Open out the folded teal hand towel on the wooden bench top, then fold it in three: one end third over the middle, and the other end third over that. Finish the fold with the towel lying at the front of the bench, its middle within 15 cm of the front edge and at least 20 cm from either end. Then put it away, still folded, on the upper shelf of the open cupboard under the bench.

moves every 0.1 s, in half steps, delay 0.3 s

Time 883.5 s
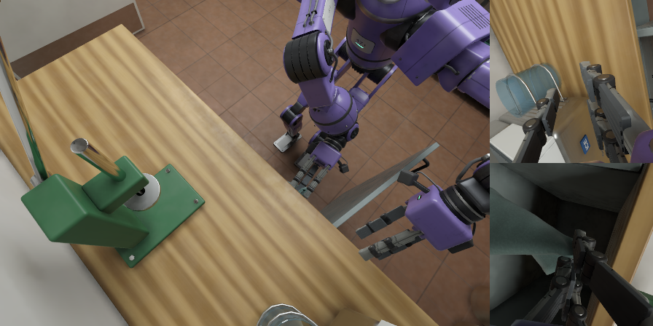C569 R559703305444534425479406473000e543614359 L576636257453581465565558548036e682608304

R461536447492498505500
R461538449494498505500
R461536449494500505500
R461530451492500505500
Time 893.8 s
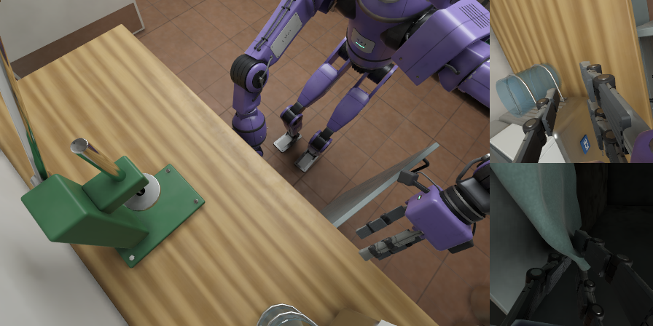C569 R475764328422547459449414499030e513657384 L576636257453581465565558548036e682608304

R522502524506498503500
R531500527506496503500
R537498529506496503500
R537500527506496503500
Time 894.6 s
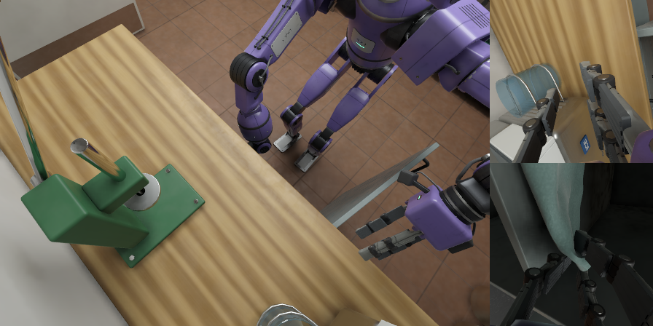C569 R485764337422547459453412490029e513656383 L576636257453581465565558548036e682608304

hold
hold
R498498498500500498540
R496496496502500498540
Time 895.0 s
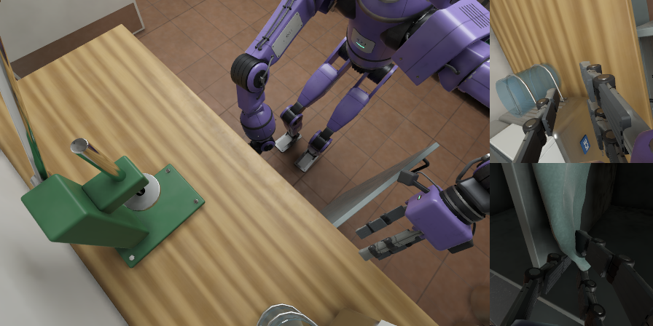C569 R487764340422547459454412488029e513656383 L576636257453581465565558548036e682608304

R491492495502498500540
R489490495504498498540
R486488495504498498540
R485488493504498498533
R489496495506498495500e481490512
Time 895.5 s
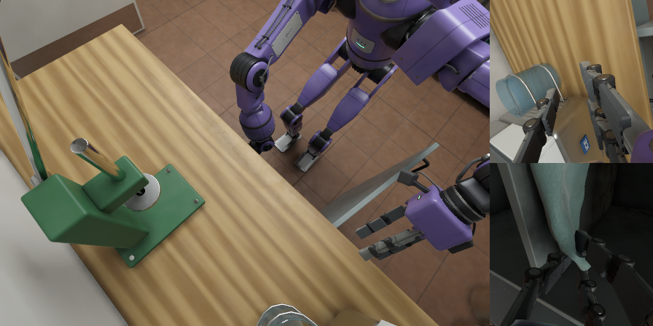C569 R486763339422548459454413486035e512654383 L576636257453581465565558548036e682608304

R491500495508498495500e479492516
R496506500509496493500
R504508502507496493500
R511506507508498495500
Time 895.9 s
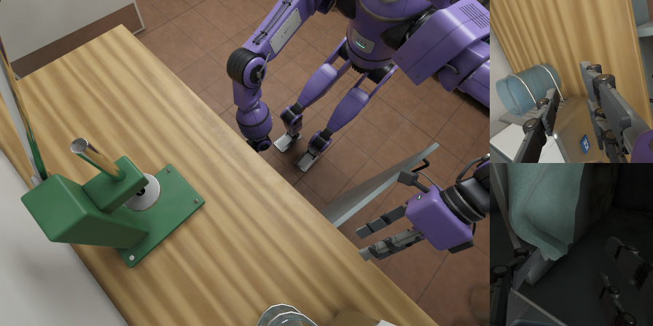C569 R484761337424552460451415482084e508651385 L576636257453581465565558548036e682608304

R515504511506498497500
R517502512504498500500
R519504514502498500500
R521510512502498500500
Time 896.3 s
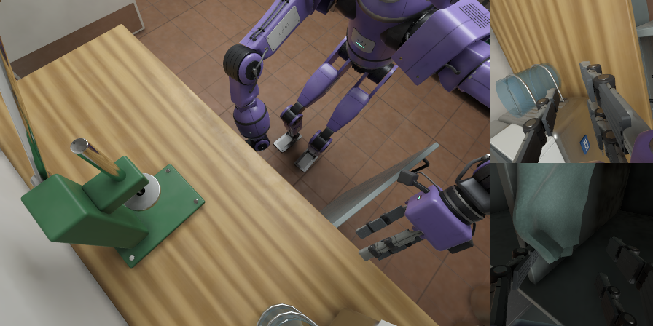C569 R485763338427557462449418476084e508649385 L576636257453581465565558548036e682608304

R517512510
R513512509
R511508505
R506504501
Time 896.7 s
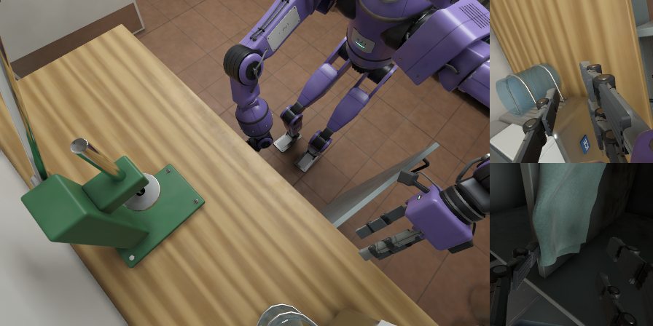C569 R489764341428558462449418473084e508651385 L576636257453581465565558548036e682608304

hold
hold
R504500504
R513500509500500502500
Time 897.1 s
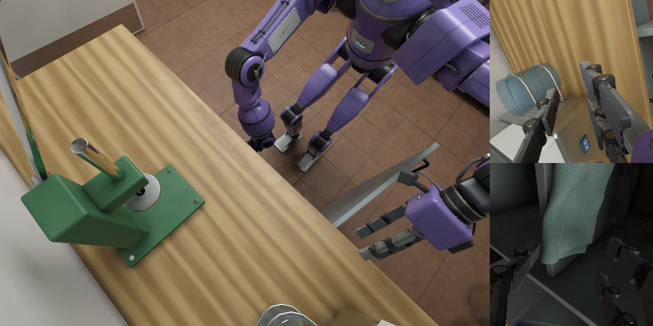C569 R491765342428558462449418473084e509652385 L576636257453581465565558548036e682608304

R523500514
R530496517498500504500
R526480516497502506500
R521466510497504506500e509486485
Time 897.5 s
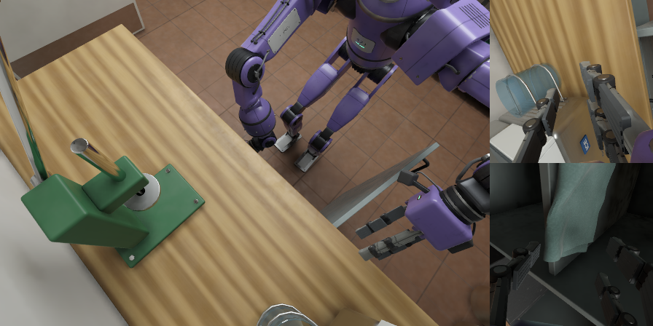C569 R493765343428557462449418473084e509652385 L576636257453581465565558548036e682608304

R514454499497504508500
R505454489497504508500
R491464473497504508500
R478476460497504508500
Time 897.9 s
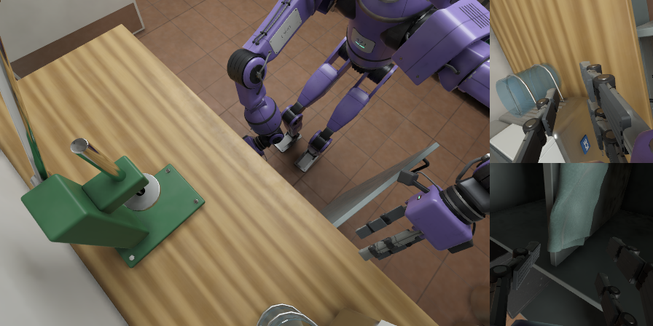C569 R498760346425553461452415476084e511652383 L576636257453581465565558548036e682608304

R467488449497504508500
R460494441497504508500
R458498440497502506500
R460498439497502506500
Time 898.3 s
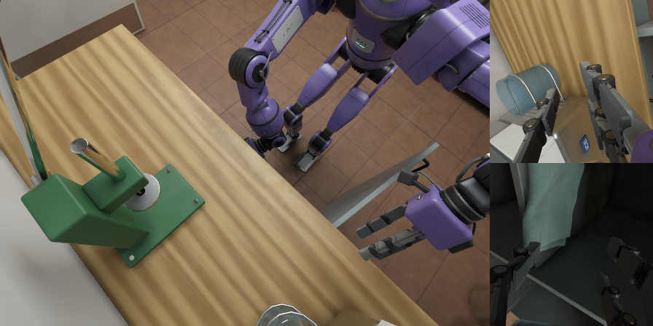C569 R495753340420548463457412479084e512648380 L576636257453581465565558548036e682608304

R465502447496502504500
R472508454498500502500
R476516462
R481522470
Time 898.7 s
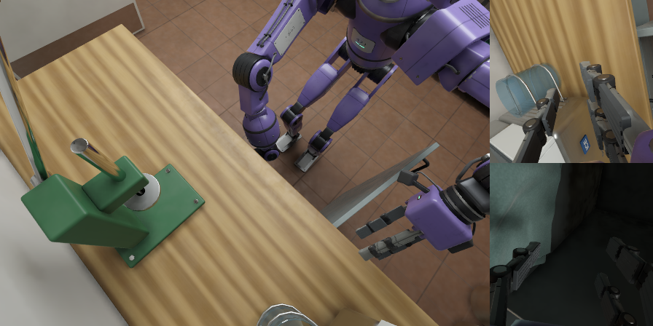C569 R486753326417542464462409483084e515650379 L576636257453581465565558548036e682608304

R484524475
R488520477500500498500
R490516483
R493510491
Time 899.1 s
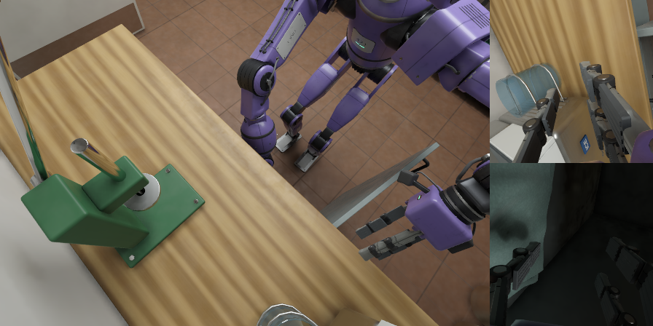C569 R481756318417541464462409483084e518656379 L576636257453581465565558548036e682608304

R498508496
R500502498
hold
hold
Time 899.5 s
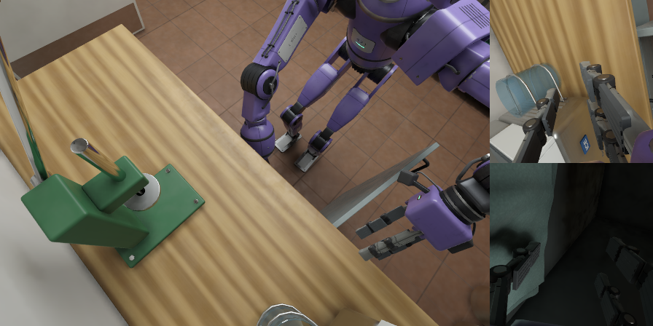C569 R479759315417542464462409483084e521661380 L576636257453581465565558548036e682608304

hold
R500502500
R500504500
R500506500
R500506500
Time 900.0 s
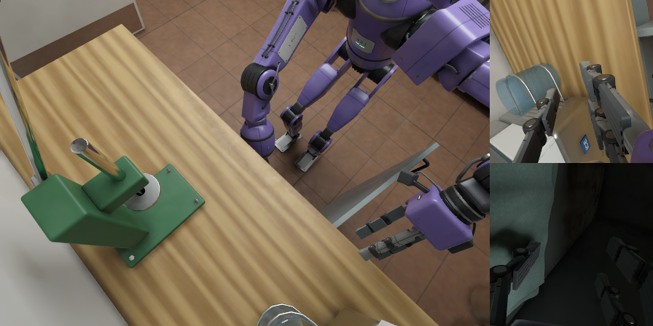C569 R479759315417542464462409483084e521661380 L576636257453581465565558548036e682608304

R500506500
R500508500
R500508500
R500506500
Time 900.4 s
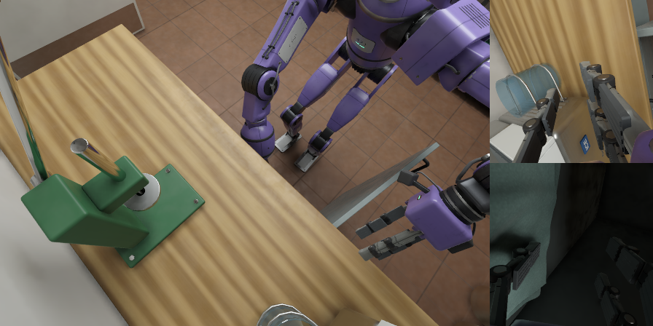C569 R479760315417542464462409483084e522662380 L576636257453581465565558548036e682608304

R500506500
R500506500
R500506500
R500506500
